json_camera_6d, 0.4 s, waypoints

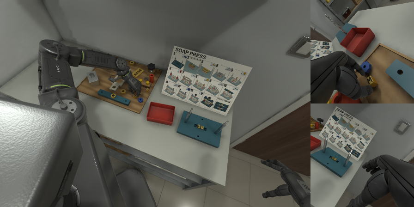R 355 240 461, -25 37 90, 32 -84 43, 81, tips 13 -10 103, 18 89 104, 3 90 105, -11 90 102, -24 88 86. L -124 -59 881, -3 55 83, -85 -45 26, 15, tips 13 -20 104, 13 -58 105, 5 -37 62, -8 -34 56, -18 -33 50. Base. Camera 753, 4 -55 -83
{"right": {"position": [0.355, 0.240, 0.461], "rotation": [-0.916, -0.390, -0.092, 0.316, -0.845, 0.432], "gripper": 0.081, "thumb": [0.013, -0.010, 0.103], "index": [0.018, 0.089, 0.104], "middle": [0.003, 0.090, 0.105], "ring": [-0.011, 0.090, 0.102], "little": [-0.024, 0.088, 0.086]}, "left": {"position": [-0.124, -0.059, 0.881], "rotation": [-0.518, 0.704, -0.485, -0.854, -0.450, 0.260], "gripper": 0.015, "thumb": [0.013, -0.020, 0.104], "index": [0.013, -0.058, 0.105], "middle": [0.005, -0.037, 0.062], "ring": [-0.008, -0.034, 0.056], "little": [-0.018, -0.033, 0.050]}, "base": [0.000, 0.000, 0.000]}

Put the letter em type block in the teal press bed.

{"right": {"position": [0.355, 0.240, 0.461], "rotation": [-0.916, -0.390, -0.093, 0.316, -0.845, 0.432], "gripper": 0.081, "thumb": [0.013, -0.010, 0.103], "index": [0.018, 0.089, 0.104], "middle": [0.003, 0.089, 0.105], "ring": [-0.011, 0.090, 0.102], "little": [-0.024, 0.088, 0.086]}, "left": {"position": [-0.126, -0.049, 0.892], "rotation": [-0.520, 0.704, -0.483, -0.854, -0.450, 0.262], "gripper": 0.014, "thumb": [0.013, -0.020, 0.104], "index": [0.013, -0.058, 0.105], "middle": [0.005, -0.037, 0.062], "ring": [-0.008, -0.034, 0.056], "little": [-0.017, -0.033, 0.050]}, "base": [0.000, 0.000, 0.000]}
